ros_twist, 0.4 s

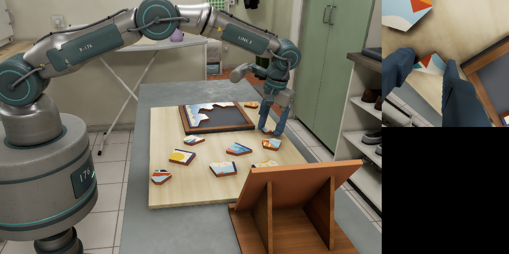R 716 188 894, -16 11 -98, -82 53 20, 45. Base. Camera 599 -777 1355, -11 89 -44, 99 12 -2

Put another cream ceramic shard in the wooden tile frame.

twist: {linear: {x: -0.026, y: 0.026, z: 0.082}, angular: {x: 0.00, y: 0.00, z: 0.00}}
gripper: {position: 0.040}
cmd_vel: {linear: {x: 0.000, y: 0.000}, angular: {z: 0.000}}
